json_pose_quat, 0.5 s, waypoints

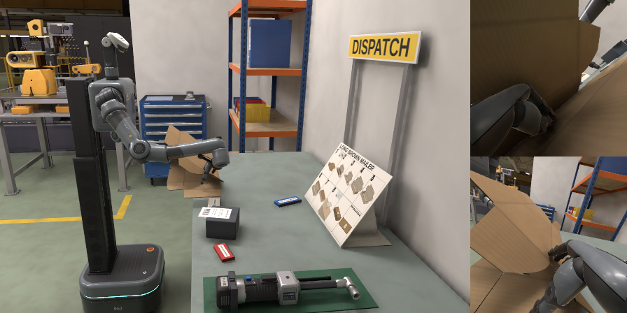R 507 -238 901, -41 27 -87, 21 96 20, 96, tips 17 -13 122, 29 108 123, 6 109 124, -18 107 121. L 467 -8 861, 62 -42 -66, -54 37 -75, 0, tips 15 -51 120, 24 -54 126, 6 -55 126, -13 -50 120. Base. Camera 497 -1814 1522, 10 94 -31, 100 -10 1
{"right": {"position": [0.507, -0.238, 0.901], "rotation": [0.222, -0.079, -0.964, -0.121], "gripper": 0.096, "thumb": [0.017, -0.013, 0.122], "index": [0.029, 0.108, 0.123], "middle": [0.006, 0.109, 0.124], "ring": [-0.018, 0.107, 0.121]}, "left": {"position": [0.467, -0.008, 0.861], "rotation": [0.193, -0.425, 0.806, -0.365], "gripper": 0.000, "thumb": [0.015, -0.051, 0.120], "index": [0.024, -0.054, 0.126], "middle": [0.006, -0.055, 0.126], "ring": [-0.013, -0.050, 0.120]}, "base": [0.000, 0.000, 0.000]}

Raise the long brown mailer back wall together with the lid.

{"right": {"position": [0.500, -0.237, 0.885], "rotation": [0.233, -0.072, -0.966, -0.091], "gripper": 0.088, "index": [0.028, 0.093, 0.127], "middle": [0.006, 0.097, 0.127]}, "left": {"position": [0.469, -0.008, 0.847], "rotation": [0.183, -0.425, 0.813, -0.353], "thumb": [0.018, -0.047, 0.122], "index": [0.023, -0.045, 0.123], "middle": [0.006, -0.047, 0.123], "ring": [-0.013, -0.051, 0.121]}}
